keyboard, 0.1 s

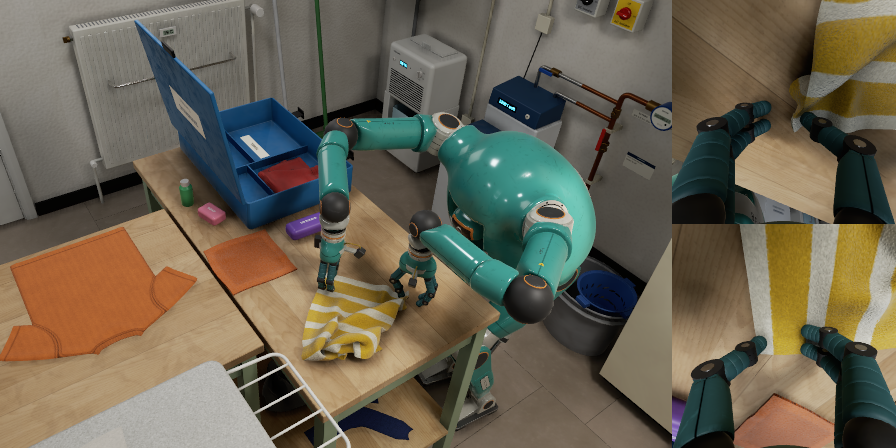R 33 1106 1096, -1 100 -1, -29 -1 -96, 37, tips 0 -28 146, 12 27 147, -12 26 147. L 238 1105 1043, -1 100 1, -94 -1 33, 32, tips 0 27 145, 12 -22 147, -12 -22 147. Base. Camera 1925, 3 64 77, 100 -4 0

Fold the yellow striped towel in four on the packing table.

L> d1 f1 s1 z12
